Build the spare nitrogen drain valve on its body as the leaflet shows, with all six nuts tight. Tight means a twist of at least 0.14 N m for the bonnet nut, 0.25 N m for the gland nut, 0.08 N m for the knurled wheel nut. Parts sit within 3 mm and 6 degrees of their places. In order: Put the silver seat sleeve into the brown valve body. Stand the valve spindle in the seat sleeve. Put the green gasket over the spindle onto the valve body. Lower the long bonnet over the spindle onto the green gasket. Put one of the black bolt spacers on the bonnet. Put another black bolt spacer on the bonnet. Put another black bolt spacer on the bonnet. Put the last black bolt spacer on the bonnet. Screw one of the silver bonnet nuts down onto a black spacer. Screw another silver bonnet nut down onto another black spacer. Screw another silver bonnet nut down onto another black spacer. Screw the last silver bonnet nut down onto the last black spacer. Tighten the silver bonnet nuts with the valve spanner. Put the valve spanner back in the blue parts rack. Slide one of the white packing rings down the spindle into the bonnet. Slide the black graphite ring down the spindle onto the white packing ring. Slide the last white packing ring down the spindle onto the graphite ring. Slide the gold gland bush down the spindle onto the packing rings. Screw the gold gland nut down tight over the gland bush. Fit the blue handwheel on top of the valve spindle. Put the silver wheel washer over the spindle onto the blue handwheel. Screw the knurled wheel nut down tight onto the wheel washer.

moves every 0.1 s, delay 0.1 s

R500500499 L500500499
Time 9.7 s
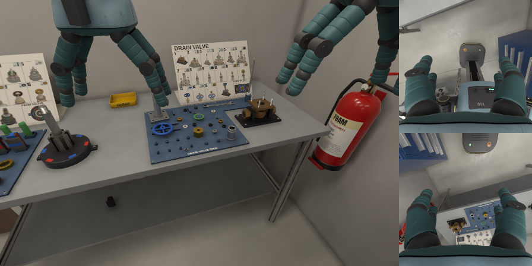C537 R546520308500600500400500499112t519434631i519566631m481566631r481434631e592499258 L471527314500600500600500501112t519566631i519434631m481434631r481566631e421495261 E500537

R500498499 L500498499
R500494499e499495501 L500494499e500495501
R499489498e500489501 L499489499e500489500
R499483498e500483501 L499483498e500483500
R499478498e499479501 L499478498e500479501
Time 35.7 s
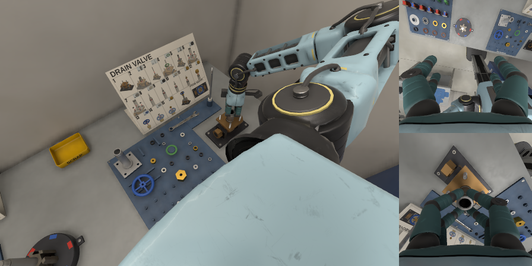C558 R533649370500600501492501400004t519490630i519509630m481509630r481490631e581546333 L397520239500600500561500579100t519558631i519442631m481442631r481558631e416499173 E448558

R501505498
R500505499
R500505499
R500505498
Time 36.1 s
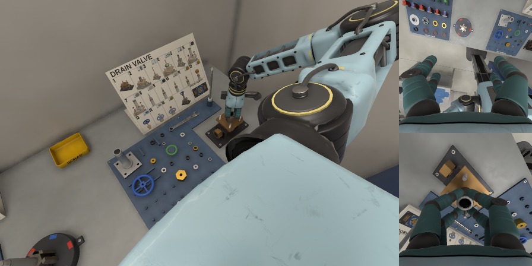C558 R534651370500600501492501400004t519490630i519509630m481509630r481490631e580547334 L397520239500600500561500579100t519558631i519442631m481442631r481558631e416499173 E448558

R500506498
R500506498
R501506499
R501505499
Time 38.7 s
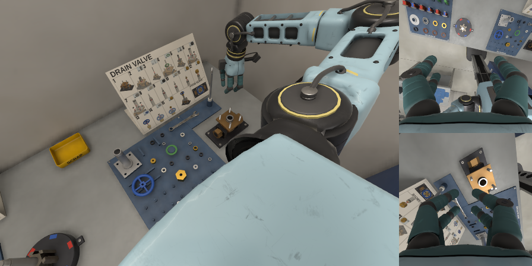C558 R528621388500600500534500406021t518481631i519519631m481519631r481481631e579546334 L397520239500600500561500579100t519558631i519442631m481442631r481558631e416499173 E448558

R478463542500474500500
R478475541501478500500
R481490538501483499500
R484502534501487499500
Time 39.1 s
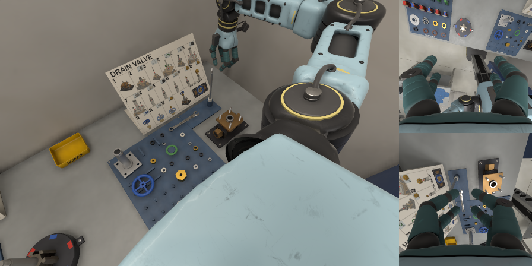C558 R521611403499600499559500419021t518481631i519519631m481518631r481481631e568549343 L397520239500600500561500579100t519558631i519442631m481442631r481558631e416499173 E448558

R489509524501492500500
R493512514501496500500
R497509506
R499506501
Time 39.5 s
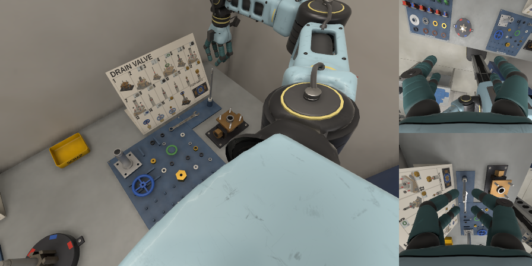C558 R518614410500600499564500424021t518481631i519518631m481518631r481481631e560551346 L397520239500600500561500579100t519558631i519442631m481442631r481558631e417499172 E448558

hold
hold
hold
R500507499
R500516499
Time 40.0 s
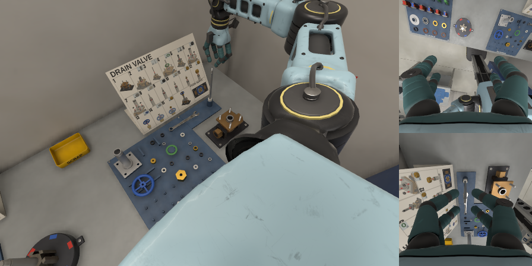C558 R518615410500600500564500424021t518481631i519518631m481518631r481481631e560552347 L397520239500600500561500579100t519558631i519442631m481442631r481558631e417499173 E448558

R500523499
R500524499
R500521498
R500515498
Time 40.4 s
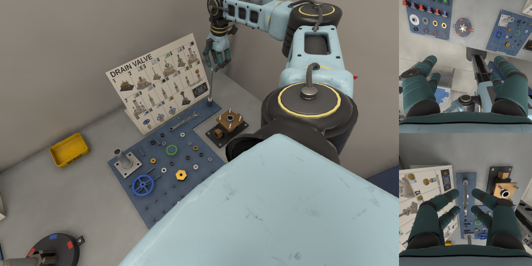C558 R517623411500600500564500424021t518481631i519518631m481518631r481481631e558554347 L397520239500600500561500579100t519558631i519442631m481442631r481558631e417499172 E448558

R500508498
hold
hold
hold
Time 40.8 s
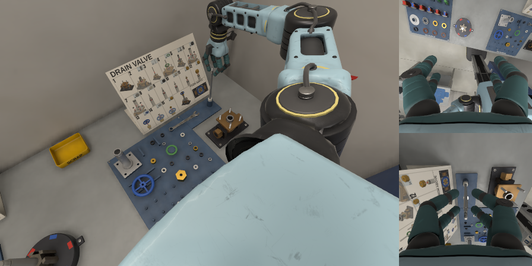C558 R517627410500600500564500424021t518481631i519518631m481518631r481481631e558554347 L397520239500600500561500579100t519558631i519442631m481442631r481558631e417499172 E448558

Rt500505500i500495500m500496500r500504500
hold
Ri500495500m500496500
Rt500505500i500495500m500496500r500504500
Rt500505500i500495500m500496500r500504500
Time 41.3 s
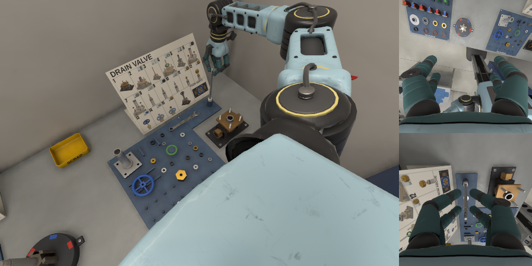C558 R517627410500600500564500424011t518486631i519514631m481515631r481485631e558554347 L397520239500600500561500579100t519558631i519442631m481442631r481558631e417499172 E448558

Ri500495500m500496500r500504500
Rt500505500i500495500m500496500r500504500
Rt500505500i500495500m500496500r500504500
Rt500505500i500495500m500495500r500504500
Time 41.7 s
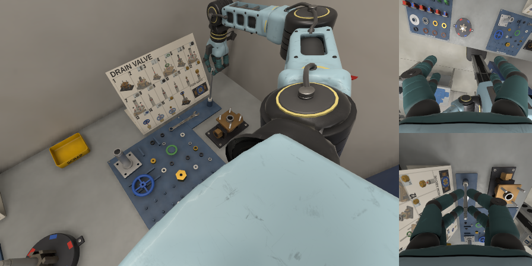C558 R517627410500600500564500424000t518492631i519508631m481511631r481489631e558554347 L397520239500600500561500579100t519558631i519442631m481442631r481558631e417499172 E448558

Rt500501499i500497499m500496499r500503499
Rt500505496i500490494m500490495r500510495
Rt500501498i500496497m500496497r500504497
Rr500504498
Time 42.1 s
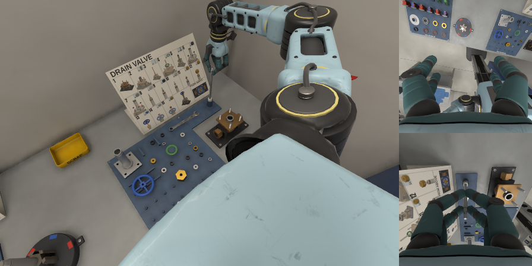C558 R517627410500600500564500424000t518493630i519506630m481510631r481490630e558554347 L397520239500600500561500579100t519558631i519442631m481442631r481558631e417499172 E448558

hold
Rm500496499
hold
R500497498
R500490498
R500480499
R500468499
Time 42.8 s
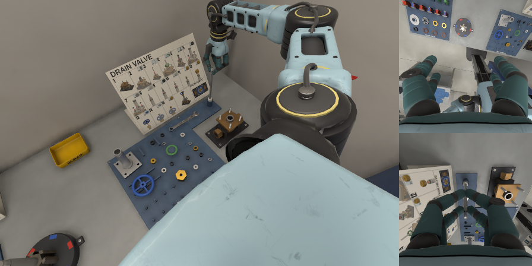C558 R517624410500600500564500423000t518493630i519506630m481509631r481490630e558554347 L397520239500600500561500579100t519558631i519442631m481442631r481558631e417499172 E448558

R501460498i500497499
R504458493m500498499
R508459488
R515458478t500503501i500498501m500497501r500502502
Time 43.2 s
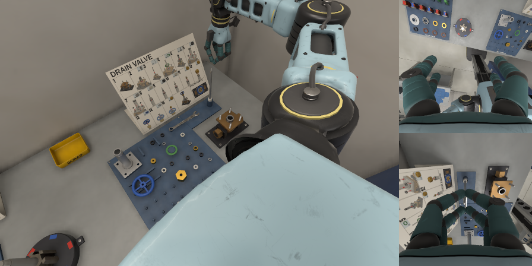C558 R518610409500600500564501424000t518493630i519506630m481507630r481492630e562550346 L397520239500600500561500579100t519558631i519442631m481442631r481558631e417499172 E448558

R522457467m500498501
R526458455m500497501
R528462446t501502499i500496498m500498499r500502499e543493468 Le500500500
R526472444t501505498i500492497m500494498r500506497
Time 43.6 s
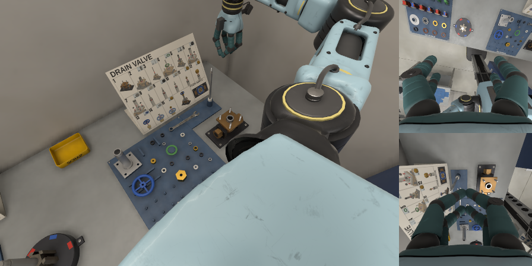C558 R527595396500600502564501424000t518494632i519507632m481506632r481493632e577546336 L397520239500600500561500579100t519558631i519442631m481442631r481558631e416499172 E448558

R523483446
R521497452t500505498i500492497
R519508459
R515517469
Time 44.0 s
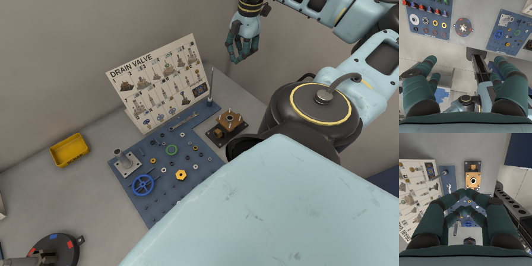C558 R534593379500600502564501424000t519495631i519507632m481506631r481493631e588545325 L397520239500600500561500579100t519558631i519442631m481442631r481558631e416499173 E448558

R511521479t500504498i500493497m500495497
R506520488
R502516494
R501511497t500503498i500494497m500495498
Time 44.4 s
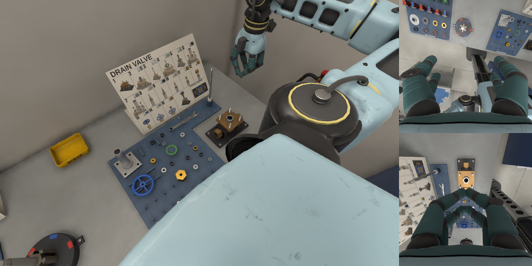C558 R537600374500600500564500424000t519494631i519507632m481506631r481493631e591545320 L396520239500600500561500579100t519558631i519442631m481442631r481558631e416499173 E448558

R500506499r500505498
hold
Rm500495498
R501499498
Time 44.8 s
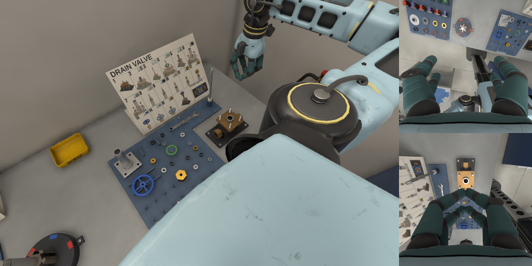C558 R537601374500600500564500424000t519494631i519506631m481506631r481493631e592545320 L397520239500600500561500579100t519558631i519442631m481442631r481558631e416499173 E448558

Rt500503499r500504498
Ri500495498
R500498499t500502499i500496498m500496498
R499492501t500498499i500500499m500500499r500500499
R497484505t500491500i500509500m500508500r500492500
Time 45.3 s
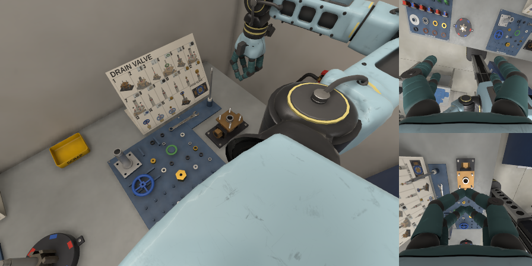C558 R537601374500600500564500424000t519494631i519506631m481506631r481493631e591545320 L397520239500600500561500579100t519558631i519442631m481442631r481558631e416499173 E448558

R492480515t500486500i500514500m500513500r500488500e490505516
R487482525m500512500r500488500
R481490538t500493500r500492500
R476500546t500498500i500503500r500497500
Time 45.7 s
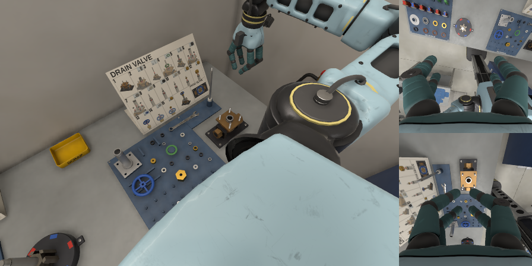C558 R534595381500600500564500424021t519481631i519518631m481517631r481483631e586546328 L396520239500600500561500579100t519558631i519442631m481442631r481558631e416499173 E448558

R472513552
R471523552t500501500
R474531547
R477534539i500499500
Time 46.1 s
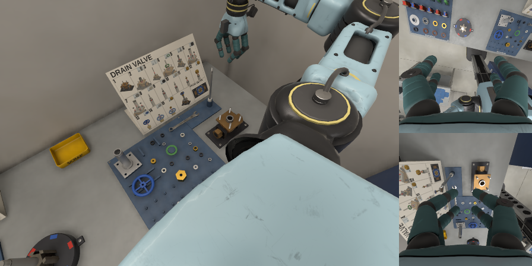C558 R524600399500600498564499424024t519480631i519520631m481519631r481481631e571548341 L397521239500600500561500579100t519558631i519442631m481442631r481558631e416499172 E448558

R482533529t500501500m500499500
R487531520
R493524511
R496518505
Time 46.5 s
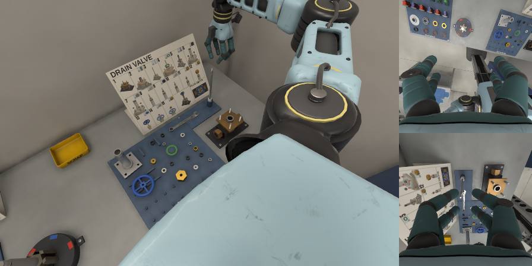C558 R518612409500600498564499424022t519481631i519519631m481519631r481481631e560550346 L397520239500600500561500579100t519558631i519442631m481442631r481558631e417499172 E448558

R499511502
R500506500
R500502499
hold
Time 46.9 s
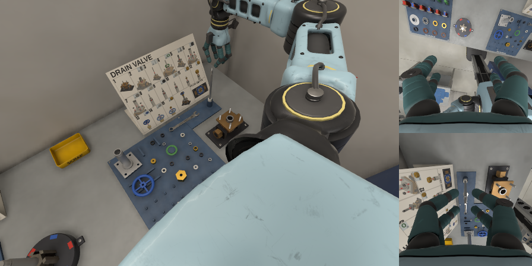C558 R517616411500600500564500424021t519481631i519519631m481518631r481481631e559551347 L397520239500600500561500579100t519558631i519442631m481442631r481558631e417499172 E448558

hold
hold
R500506498
R500514499
R500520499
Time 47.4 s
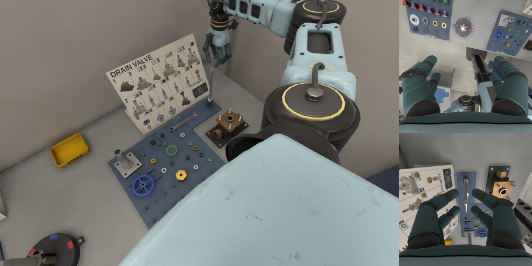C558 R517618411500600500564500424021t519481631i519519631m481518631r481481631e559552347 L397520239500600500561500579100t519558631i519442631m481442631r481558631e417499172 E448558

R500521499
R499518498
R500513498
R500507498
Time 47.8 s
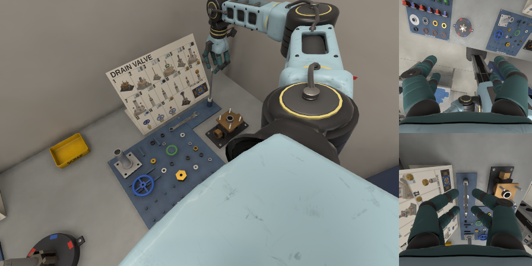C558 R517625411500600500565500424021t519481631i519519631m481518631r481481631e557553347 L397520239500600500561500579100t519558631i519442631m481442631r481558631e417499172 E448558

hold
hold
hold
Rt500505500i500495500m500496500r500504500
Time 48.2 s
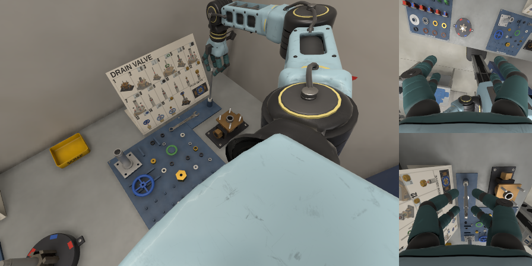C558 R517627411500600500564500424021t519481631i519519631m481518631r481481631e557554347 L397520239500600500561500579100t519558631i519442631m481442631r481558631e417499172 E448558

hold
Ri500495500m500496500r500504500
Rt500505500i500494500m500496500r500504500
Rt500505500i500495500m500496500r500504500
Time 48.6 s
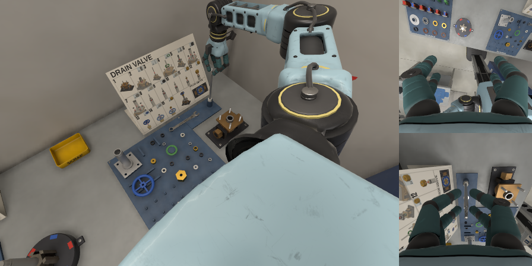C558 R517627411500600500564500424011t519486631i519514631m481514631r481485631e557554347 L397520239500600500561500579100t519558631i519442631m481442631r481558631e417499172 E448558

Ri500495500m500496500r500504500
Rt500505500i500494500m500496500r500504500
Rt500505500i500494500m500496500r500504500
Rt500505500i500495500m500496500r500504500
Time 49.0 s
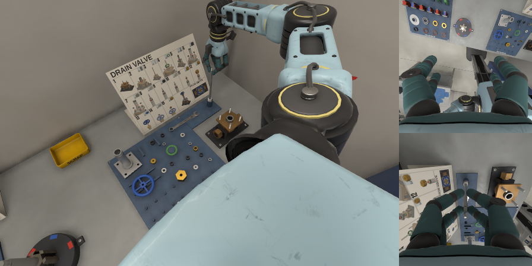C558 R517626411500600500564500424000t519492631i519507631m481510631r481489631e557554347 L397520239500600500561500579100t519558631i519442631m481442631r481558631e417499172 E448558

Rt500501500i500498499m500498500r500502500
Rt500502498i500495497m500496498r500505498
hold
hold
Rt500502499m500496498r500504498
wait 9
R501498498
R501497498
R500495498
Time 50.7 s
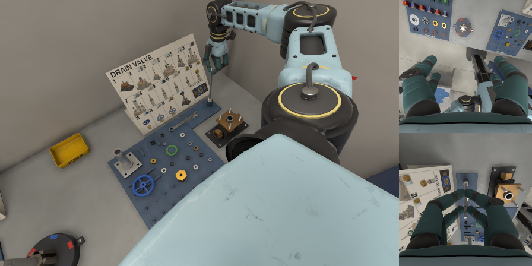C558 R517626410500600500564500424000t519493630i519506631m481510631r481490631e557554347 L397520239500600500561500579100t519558631i519442631m481442631r481558631e417499172 E448558

R500493499
R500492498t500502499i500497498
R501492498
hold
